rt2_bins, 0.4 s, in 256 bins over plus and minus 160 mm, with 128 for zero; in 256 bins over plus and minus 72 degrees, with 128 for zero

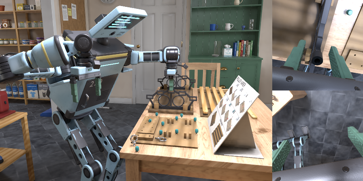R 402 -380 1007, 0 0 -100, 0 -100 0, 110. L 417 294 910, 0 0 -100, 39 -92 0, 46. Base. Camera 1120 -1016 1250, -58 78 -23, 80 59 -2

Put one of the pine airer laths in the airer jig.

0 128 128 128 128 128 128 0 128 128 142 128 128 128 149 128 128 128
